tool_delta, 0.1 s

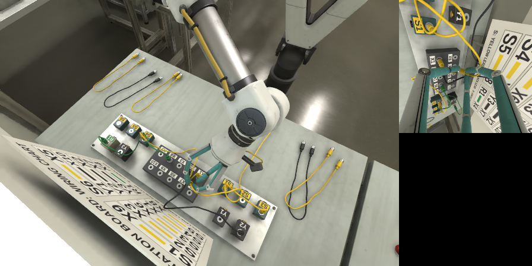R -26 552 125, -52 79 -31, -67 -61 -43, 15, tips 0 -22 199, 7 2 199, -9 9 201. Base. Camera 688, -2 89 46, 100 2 0

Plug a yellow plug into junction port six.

R502491530499501500486t500501500i495501499m506497498 B500500500
